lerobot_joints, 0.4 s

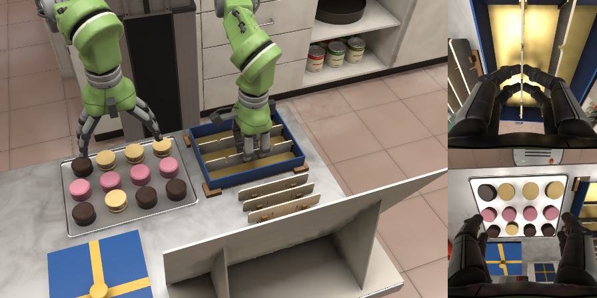R joints -12 -42 91 69 108 162 27, 400 -131 1011, 0 0 -100, -4 100 0, 126, tips 18 -74 147, 18 74 147, -18 74 147, -18 -74 147. L joints -10 -36 77 64 47 -129 59, 427 138 917, 4 -1 -100, -100 -4 -4, 0, tips 18 5 146, 18 -7 145, -18 -7 145, -18 6 146. Torso joints 776. Base. Camera 1014 -100 1630, -64 19 -75, 28 96 1
{"right_j1.pos": -11.9, "right_j2.pos": -41.8, "right_j3.pos": 90.8, "right_j4.pos": 68.7, "right_j5.pos": 107.7, "right_j6.pos": 161.8, "right_j7.pos": 27.2, "right_grip.pos": 100, "right_thumb_x.pos": 18.4, "right_thumb_y.pos": -73.8, "right_thumb_z.pos": 146.7, "right_index_x.pos": 18.4, "right_index_y.pos": 73.6, "right_index_z.pos": 146.7, "right_middle_x.pos": -18.4, "right_middle_y.pos": 73.6, "right_middle_z.pos": 146.7, "right_ring_x.pos": -18.4, "right_ring_y.pos": -73.6, "right_ring_z.pos": 146.7, "left_j1.pos": -9.8, "left_j2.pos": -36.3, "left_j3.pos": 77.2, "left_j4.pos": 64.5, "left_j5.pos": 46.6, "left_j6.pos": -129.4, "left_j7.pos": 58.7, "left_grip.pos": 0, "left_thumb_x.pos": 18.5, "left_thumb_y.pos": 5.2, "left_thumb_z.pos": 145.6, "left_index_x.pos": 18.4, "left_index_y.pos": -7.3, "left_index_z.pos": 145.3, "left_middle_x.pos": -18.4, "left_middle_y.pos": -6.8, "left_middle_z.pos": 145.3, "left_ring_x.pos": -18.4, "left_ring_y.pos": 5.7, "left_ring_z.pos": 145.7, "t1.pos": 775.7, "forward.pos": 0.0, "left.pos": 0.0, "turn_left.pos": 0.0}

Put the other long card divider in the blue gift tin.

{"right_j1.pos": -11.9, "right_j2.pos": -41.8, "right_j3.pos": 90.8, "right_j4.pos": 68.6, "right_j5.pos": 107.7, "right_j6.pos": 161.8, "right_j7.pos": 27.2, "right_grip.pos": 100, "right_thumb_x.pos": 18.4, "right_thumb_y.pos": -73.8, "right_thumb_z.pos": 146.7, "right_index_x.pos": 18.4, "right_index_y.pos": 73.6, "right_index_z.pos": 146.7, "right_middle_x.pos": -18.4, "right_middle_y.pos": 73.6, "right_middle_z.pos": 146.7, "right_ring_x.pos": -18.4, "right_ring_y.pos": -73.6, "right_ring_z.pos": 146.7, "left_j1.pos": -9.8, "left_j2.pos": -36.3, "left_j3.pos": 77.1, "left_j4.pos": 64.4, "left_j5.pos": 46.6, "left_j6.pos": -129.4, "left_j7.pos": 58.6, "left_grip.pos": 4, "left_thumb_x.pos": 18.5, "left_thumb_y.pos": 11.5, "left_thumb_z.pos": 146.0, "left_index_x.pos": 18.4, "left_index_y.pos": -13.4, "left_index_z.pos": 145.9, "left_middle_x.pos": -18.4, "left_middle_y.pos": -13.0, "left_middle_z.pos": 145.8, "left_ring_x.pos": -18.4, "left_ring_y.pos": 12.3, "left_ring_z.pos": 146.3, "t1.pos": 775.6, "forward.pos": -0.1, "left.pos": 0.0, "turn_left.pos": 0.0}
